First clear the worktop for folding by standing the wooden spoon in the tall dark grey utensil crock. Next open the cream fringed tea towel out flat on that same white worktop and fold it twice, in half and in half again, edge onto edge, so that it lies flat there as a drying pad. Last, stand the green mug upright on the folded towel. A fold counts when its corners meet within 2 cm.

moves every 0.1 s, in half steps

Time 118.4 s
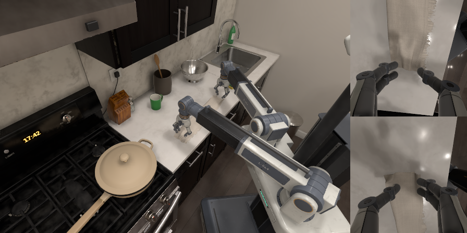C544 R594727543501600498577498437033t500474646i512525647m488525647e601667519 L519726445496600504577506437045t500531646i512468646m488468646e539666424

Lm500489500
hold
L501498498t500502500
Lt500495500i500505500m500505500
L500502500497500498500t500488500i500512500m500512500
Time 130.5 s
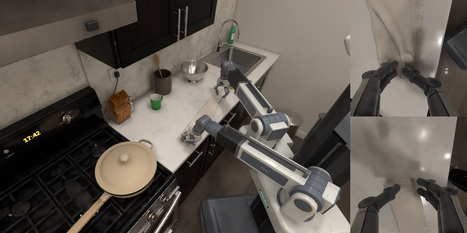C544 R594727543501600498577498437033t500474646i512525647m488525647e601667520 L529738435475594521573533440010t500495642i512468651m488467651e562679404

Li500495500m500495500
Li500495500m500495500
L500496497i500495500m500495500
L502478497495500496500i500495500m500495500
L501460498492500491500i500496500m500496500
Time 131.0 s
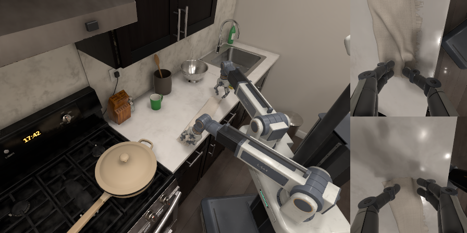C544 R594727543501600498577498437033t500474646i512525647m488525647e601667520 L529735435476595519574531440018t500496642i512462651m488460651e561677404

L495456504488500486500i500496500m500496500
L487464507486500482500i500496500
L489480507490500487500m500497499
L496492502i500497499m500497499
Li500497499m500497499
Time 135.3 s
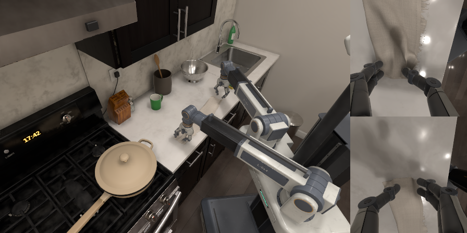C544 R594727543501600498577498437033t500474646i512525647m488525647e601667520 L523736439495600504577507437039t500495642i512439647m488439647e544675418

L506456492498500499500
L504454495497500498500
L500456497498500496500
L498464499496500495500
L498478499
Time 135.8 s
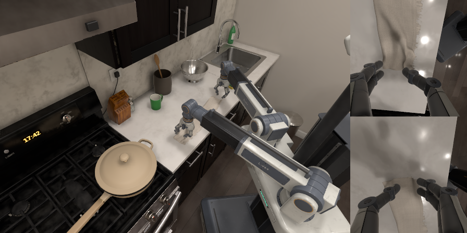C544 R594727543501600498577498437033t500474646i512525647m488525647e601667519 L524726438497600502578504437039t500495642i512439647m488439647e543666419

hold
hold
R493494487500490500500 L499492492t500520504i500524500m500524500
R481492475500480500500 L497488485t500545504i500516500m500516500
R473492464500472500500 L494484478t500552503i500504499m500503499
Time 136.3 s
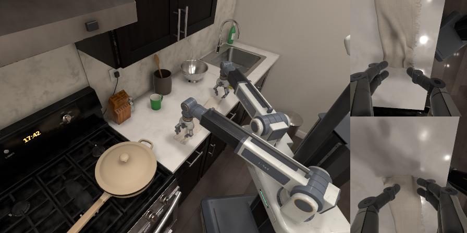C544 R593726541501600498581498442033t500474646i512525647m488525647e599667517 L523724437498600502578503437041t500512646i512454647m488454647e543665418

R466490459500466500500 L494484478t500543501i500488500m500487500
R464490455500464500500 L494484478t500528498i500487500m500487500
R464490455500462500500 L494484478
R464490455499462502500 L492480474
R464490455499464502500 L492478471
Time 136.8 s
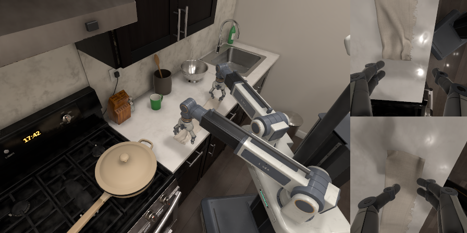C544 R584724530502600499596498471033t500474646i512525647m488525647e592666507 L521720432498600502578503437099t500558646i512442647m488442647e541661413

R464490455499464502500 L492476468
R464490455500462500500 L492476468
R464490455502462501500 L492476468
R464490455502464501500 L492476468
R466488453499464502500 L492476468
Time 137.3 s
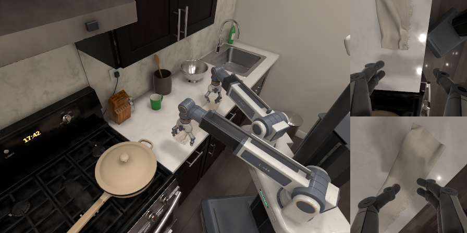C544 R574723518502600500600498503033t500474646i512525647m488525647e585664496 L519715424498600502578503437100t500559645i512442647m488442647e540657406

R464488455499462502500 L492476468
R466490456499462502500 L490476467
R466492456500464500500 L490476467498500499500
R466494456500464500500 L492476468
R466498456498462499500 L493476469
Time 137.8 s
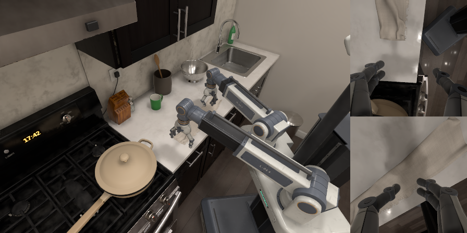C544 R565721507502600501593498536033t500474646i512525647m488525647e578663486 L516709416498600501578502437100t500559645i512442647m488442647e537652400

R470506457496462499500 L493478469
R473512459496464499500 L492478471
R472516461496464499500 L492480474
R474518462496464499500 L494482478
R474520462494464498500 L497486480
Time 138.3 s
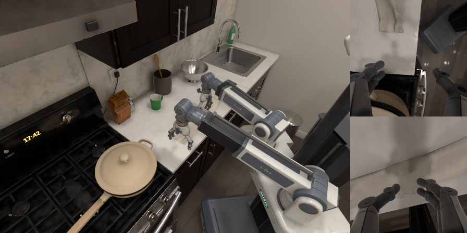C544 R557725497503600498576499565033t500474646i512525647m488525647e572666479 L514704409498600501578502437100t500559645i512442647m488442647e536648395

R475520463494466498500 L496486482
R480516470496472499500 L496486482
R486510476497478500500 L497488485
R493504487 L500492490
R498500496500496500500 L501494496
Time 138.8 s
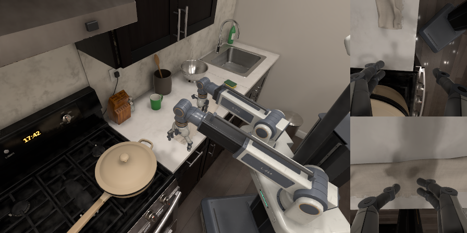C544 R553729490505600496560500580033t500474646i512525647m488525647e567670475 L513702406499600501578502437100t500559645i512442647m488442647e535646392

R501498498
hold
R501500498
R501510498
R501520498
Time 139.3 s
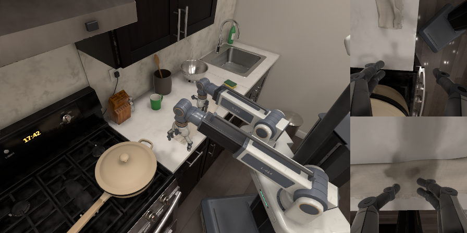C544 R553731490506600496559500581033t500474646i512525647m488525647e567670475 L513701406498600501578502437100t500559645i512442647m488442647e535646392

R501526498
R501524498
R501514498
L501498498
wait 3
R501498498
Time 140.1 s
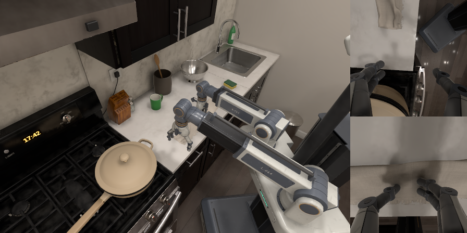C544 R552735490506600496559500580033t500474646i512525647m488525647e567674475 L513701406498600501578502437100t500559645i512442647m488442647e535646392

R501500498
R501502498
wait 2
Rt500504500i500496500m500495500
R501500498t500505500m500494500
Rt500505500i500496500
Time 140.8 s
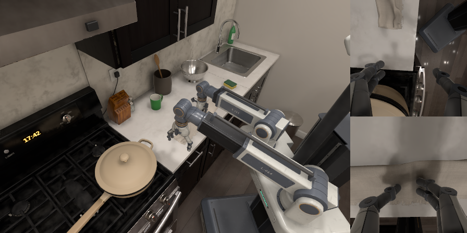C544 R552735490506600496559500580028t500477646i512522646m488522647e567675475 L513701406498600501578502437100t500559645i512442647m488442647e535646392

Rt500505500i500496501m500494500
R501502498t500505500i500496501m500494500
Rt500505500i500496501m500494500
R501500498t500505500i500495500m500494500
Rt500505500i500495500m500494500
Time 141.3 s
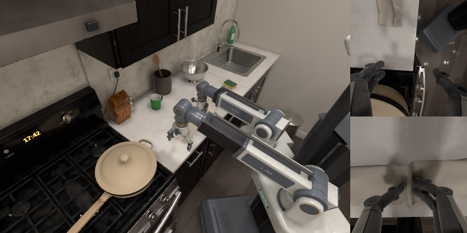C544 R553735490506600496559500580014t500484646i512517647m488514647e567675475 L513701406498600501578502437100t500559645i512442647m488442647e535646392

Rt500505500i500495500m500494500
R501502498t500505500i500496501m500494500
Rt500505500i500496501m500494500
R501500498t500505500i500496501m500494500
Rt500506500i500495500m500493499
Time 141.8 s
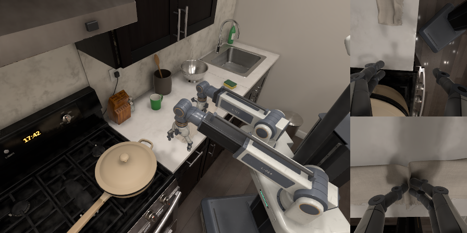C544 R553735490505600496559500580001t500490646i512511647m488507648e567675475 L513701406498600501578502437100t500559645i512442647m488442647e535646392

Rt500506500i500494500m500493499
Rt500502499
Rt500504498i500497499m500495498
Rt500508496i500494497m500492496
R501502498t500511496i500493497m500490496
R501500498
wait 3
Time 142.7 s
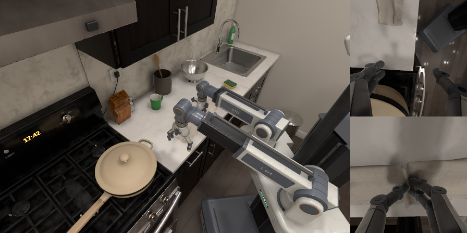C544 R553735490505600496559500580000t500491647i512509647m488505649e567674475 L513701406498600501578502437100t500559645i512442647m488442647e535646392

R501480498
R501456498502502501500
R500428497502504501500
R497410498502506501500
R490400497500506503500
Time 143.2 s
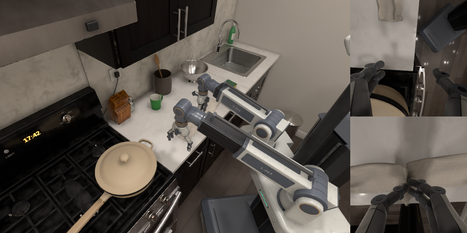C544 R552720490504600497562500579000t500492646i512507647m488505649e568665474 L513701406498600501578502437100t500559645i512442647m488442647e535646392

R478400496498506506500
R462404493494506511500
R447408490490506513500
R437416487486506515500
R430424486485506516500
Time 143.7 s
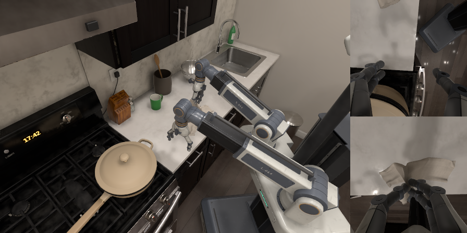C544 R539697487494599490565512575000t500492646i512507647m488505649e562646477 L513701406498600501578502437100t500559645i512442647m488442647e535646392

R427428486485506516500
R427428486485504516500
R427426486485504516500t500509496
R428428485484506518500
R430430486484506518500
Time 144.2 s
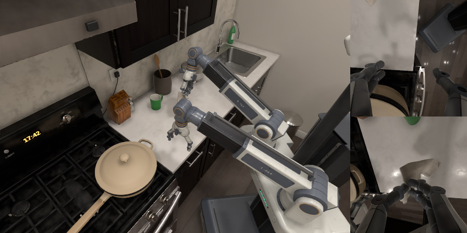C544 R520678483480595477566531569000t500492646i512507647m488505649e551632482 L513701406498600501578502437100t500559645i512442647m488442647e535646392

R433432486485506516500
R443442489489504514500
R457456490491504511500
R478476493
hold
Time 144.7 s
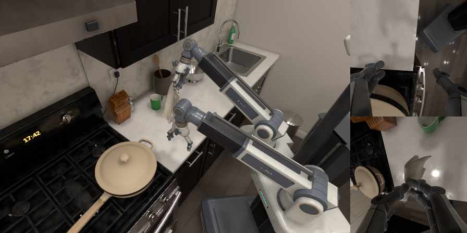C544 R508668481471591470565542564000t500492646i512507647m488505649e544623485 L513701406498600501578502437100t500559645i512442647m488442647e535646392

R501496498499500502500
hold
hold
hold
hold
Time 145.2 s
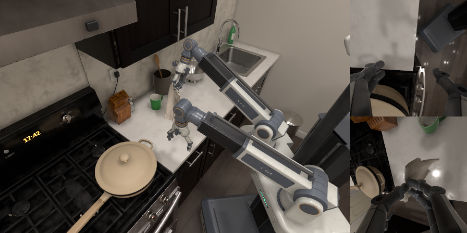C544 R508667481470591470564542564000t500492646i512507647m488505649e544623485 L513701406498600501578502437100t500559645i512442647m488442647e535646392

R504498498
hold
hold
hold
hold
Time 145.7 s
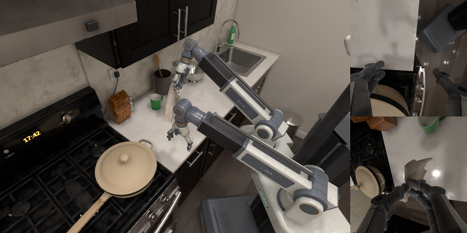C544 R508668481470591470564542564000t500492646i512507647m488505649e544623485 L513701406498600501578502437100t500559645i512442647m488442647e535646392

hold
hold
hold
hold
hold
